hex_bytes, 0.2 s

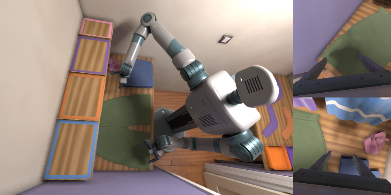R -33 1070 526, -15 98 11, -2 -11 99, 89. L 182 1132 -38, -35 88 -31, -66 0 75, 128. Base. Camera 1202, 16 92 35, 98 -17 0

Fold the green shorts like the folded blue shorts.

77471F8CB8157FA8654D1800800800800800800000800800800
